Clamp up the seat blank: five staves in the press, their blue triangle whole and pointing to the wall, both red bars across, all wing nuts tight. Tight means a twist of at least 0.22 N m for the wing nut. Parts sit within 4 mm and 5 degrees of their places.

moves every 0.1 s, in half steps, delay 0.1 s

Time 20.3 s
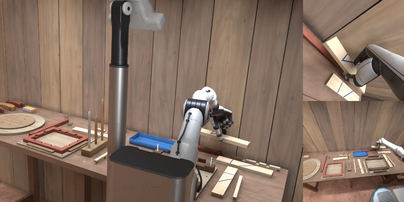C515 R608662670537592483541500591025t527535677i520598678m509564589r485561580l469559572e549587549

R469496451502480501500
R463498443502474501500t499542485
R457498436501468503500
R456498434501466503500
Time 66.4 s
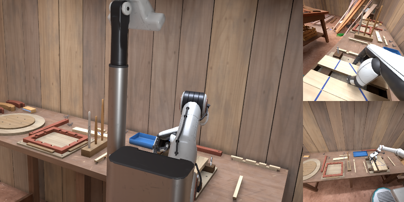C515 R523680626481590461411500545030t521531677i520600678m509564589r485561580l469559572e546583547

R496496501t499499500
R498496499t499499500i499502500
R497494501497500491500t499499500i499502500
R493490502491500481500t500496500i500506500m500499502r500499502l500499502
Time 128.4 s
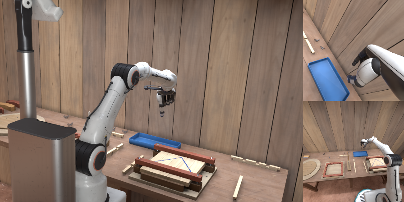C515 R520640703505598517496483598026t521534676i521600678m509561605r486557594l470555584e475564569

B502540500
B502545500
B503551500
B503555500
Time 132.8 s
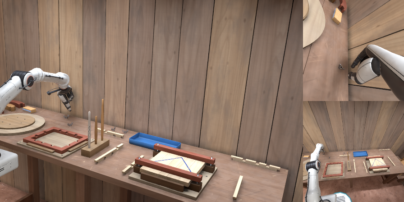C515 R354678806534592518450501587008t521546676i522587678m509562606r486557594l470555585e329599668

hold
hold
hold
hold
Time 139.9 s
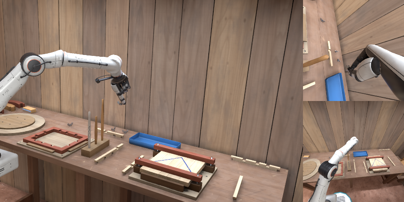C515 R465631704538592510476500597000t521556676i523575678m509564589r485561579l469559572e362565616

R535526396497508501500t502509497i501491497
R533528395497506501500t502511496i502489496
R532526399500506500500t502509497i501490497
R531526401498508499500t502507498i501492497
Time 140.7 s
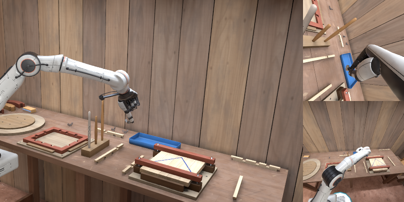C515 R481644659539592506486500599000t521555676i523576678m509564589r485561579l469559572e366563600

R529524400500506500500t502508498i501491497
R529526400498506499500i501492497
R530526398498506499500
R532526399497506501500i501491497
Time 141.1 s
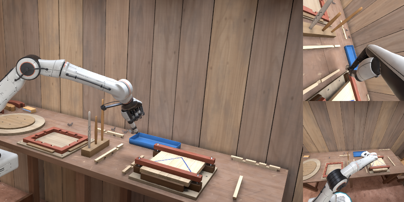C515 R488650637539592505490499599000t522555676i523576678m509564589r485561579l469559572e370566592

R532526399497506501500i501492497
R530532403498506499500
R525536412
R518544434498504499500
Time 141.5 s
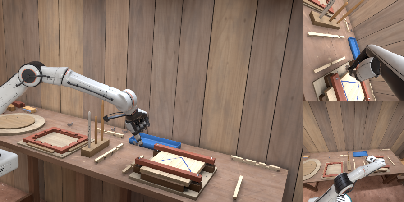C515 R494656618539592503493500600000t522555676i523576678m509564589r485561579l469559572e375571586

R512548460
R505532485t502509497i502490497
Rt502507498i501492498
R497496501t502509497i502490497
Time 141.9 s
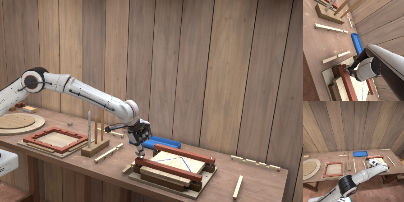C515 R497664610539592502495500600000t522556676i523576678m509564589r485561579l469559572e379576582

Rt502507498i501492497
hold
hold
R495498503
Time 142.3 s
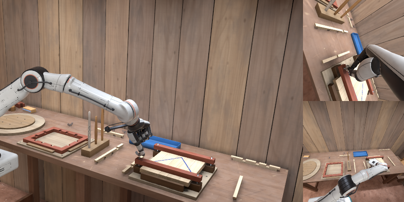C515 R497664610539592502495500600000t522555676i523576678m509564589r485561579l469559572e379576583

R493500502
R495500503
R497498501
hold
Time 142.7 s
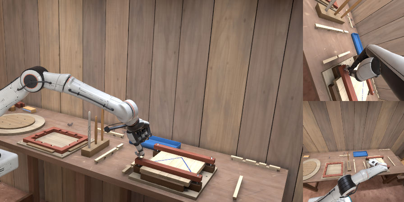C515 R497664610539592502495501600000t522555676i523576678m509564589r485561579l469559572e379575583

hold
R499496497
R499496496
R499498497503500499500
R498502499
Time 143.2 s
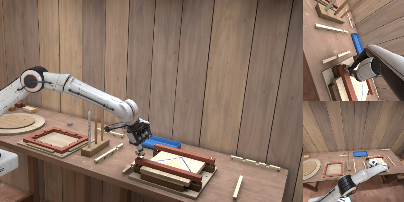C515 R497664610539592502495500600000t522555676i523576678m509564589r485561579l469559572e379575582

R498504499
R498506499
R497508501
R497508501
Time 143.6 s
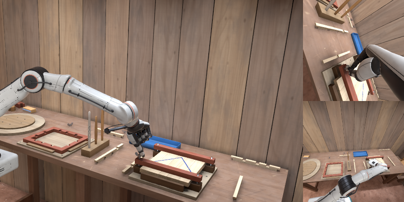C515 R497666610539592503495499600000t522555676i523576678m509564589r485561579l469559572e379576582

R497506501
R496506499500504500500
R496506499500514500500t502510497i502491497
R498502499500526500500t502512496i502489496
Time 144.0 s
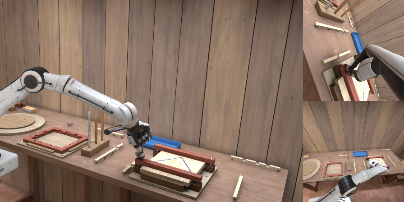C515 R497667610539592501500499600000t521555676i523576678m509564589r485561579l469559572e379575582

R496500501500532500500t502513495i502487495
R496500499498536499500t502515495i502485495
R496500499498538499500t503517494i503484494
R496498499498536499500t503518494i503483493
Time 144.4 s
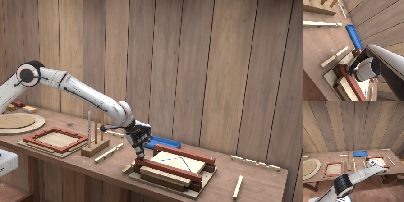C515 R497667609537592490526500597000t521556676i523575678m509564589r485561579l469559572e373568585

R496500499499534497500
R497500497501532498500
R496498499501528498500
R497498501498524499500
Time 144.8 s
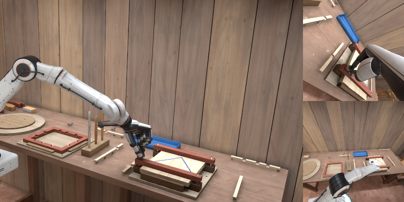C515 R497667608534592483546499589000t521556676i523575678m509564589r485561579l469559572e370565587

R497494501498514499500
R496488499
R496484499t503515495i503486495
R497486501t502509497i501492497
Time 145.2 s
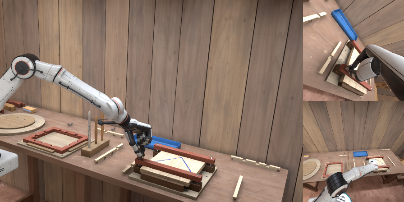C515 R497666608533592479553500585000t521556676i523575678m509564589r485561579l469559572e367563588

Rt502507498i501493498
hold
R498496499
hold
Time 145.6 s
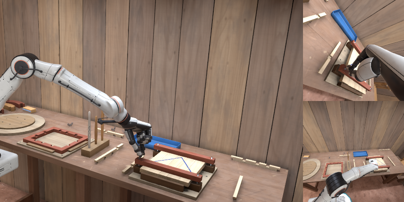C515 R497665608533592479553500585000t522555676i523576678m509564589r485561579l469559572e367562588

hold
hold
R498492499
R498486499
hold
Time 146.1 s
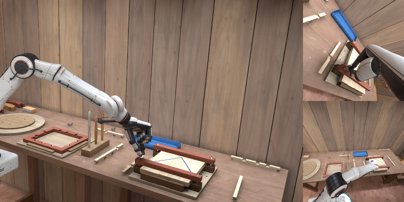C515 R497664608533592479553500585000t522555676i523576678m509564589r485561579l469559572e367562588

hold
R497498501
hold
hold
R496500499498494493500
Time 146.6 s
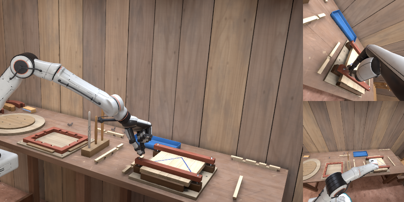C515 R497663608533592479553500585000t522555676i523576678m509564589r485561579l469559572e366562588

R494500500498486487500
R491502501498480480500t502509497i501492497
R492500500498476479500t502510497i502491497
R492502498498476479500t502512496i502489496
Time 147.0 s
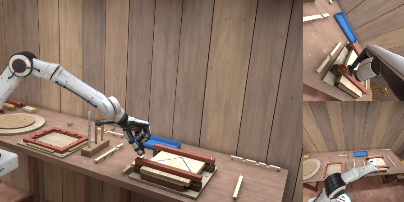C515 R496663609543588482545497589000t522555676i523576678m509564589r485561579l469559572e364560588

R494502500499476477500t502513495i502487495
R493504502497476476500t502515495i502485494
R494502498496478478500t502517494i502484493
R496500499498484485500t503518494i503483494
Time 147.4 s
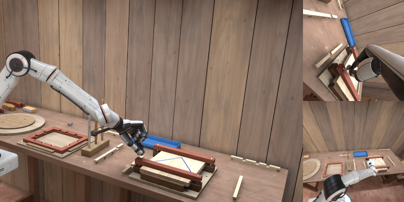C515 R496663609561579490527492596000t522555676i523575678m509564589r485561579l469559572e363560585

R498500499
Rt502515495i502486495
Rt502509498i501491497
Rt502507498i501493498
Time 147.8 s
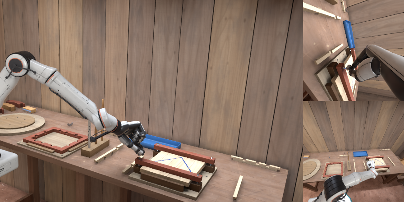C515 R496663609566574494520491598000t521556676i523575678m509564589r485561579l469559572e364560584

hold
hold
R499498502500498500500i501493497
hold
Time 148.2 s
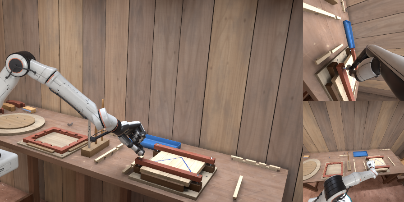C515 R496663609566575494520491598000t522555676i523575679m509564589r485561579l469559572e364560584

hold
hold
R498490499
R498484499
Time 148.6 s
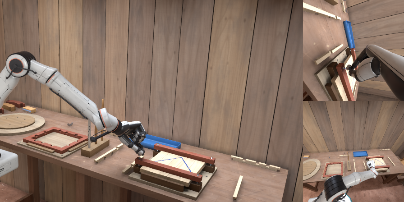C515 R497663609566575494519491598000t522555676i523576678m509564589r485561579l469559572e364560584

R498486499
hold
hold
R498500499499498497500
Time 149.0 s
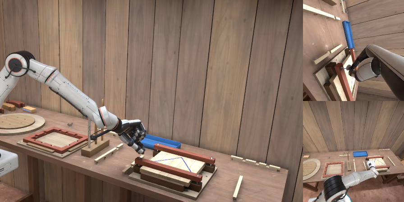C515 R497661609566575494519491598000t522555676i523576678m509564589r485561579l469559572e363560584

R498498499499496497500
hold
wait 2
R499498502
R499498502500498500500
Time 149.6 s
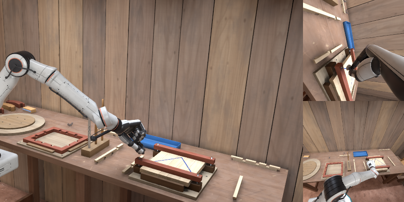C515 R497661609567574495517491598000t522555676i523576678m509564589r485561579l469559572e364560584

hold
hold
hold
R498490499
R498484499
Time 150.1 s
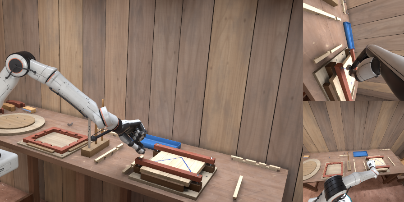C515 R497661609567574495516491598000t522555676i523576678m509564589r485561579l469559572e364560584

hold
hold
hold
R497498501499498497500
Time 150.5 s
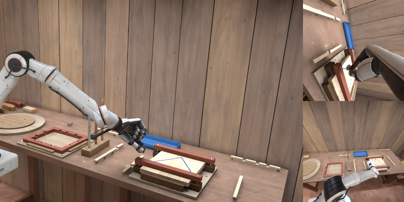C515 R497660609567574495516491598000t522555676i523576678m509564589r485561579l469559572e363560584

hold
hold
hold
R476500518498504508500
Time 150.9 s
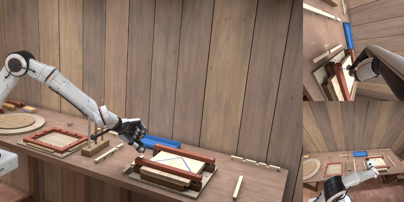C515 R497660609568573496515492599000t522555676i523576678m509564589r485561579l469559572e363559584

R451502535497508516500
R440504546496510520500t501510497i502491497
R439510548495510522500t501512496i502489496
R439520548496508520500t501513495i502487495
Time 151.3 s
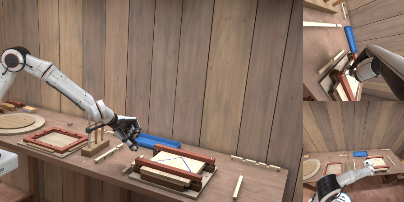C515 R485662618557582489523497597000t522556676i524576678m509564589r485561579l469559572e356555589

R439532548498506518500t502515495i502485495
R446540544502502515500t502516495i503483494
R451546541502500513500t502517494i503483493
R452550540503500511500t502515495i502486494
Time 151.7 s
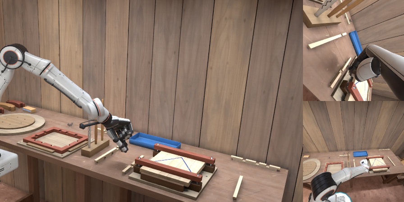C515 R474669626548587487525500597000t521556676i524575678m509564589r485561579l469559572e354553592

R457552537501500509500t501509497i501492497
R471552527t501507498i501493498
R483552514501498503500
R494546505t502508498i502491497
